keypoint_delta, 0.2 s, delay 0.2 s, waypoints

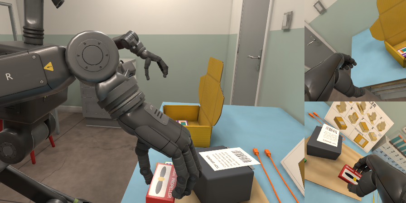R 23 226 303, 0 100 0, 98 0 -19, 36, tips 16 20 124, 21 71 125, 4 71 125, -12 71 122, -28 68 109. L 21 185 1056, 15 98 -13, -99 14 -7, 70, tips 15 -4 125, 21 -89 126, 4 -89 125, -13 -90 121, -27 -90 109. Base. Camera 356, 0 29 96, 100 0 0

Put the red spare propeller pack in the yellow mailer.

R500493500513501497485501503t500525493i500486497m500493498r500497499l500500500 L500500500495500499504499499t500500500i500500500m500500500r500500500l500499501 B500500500
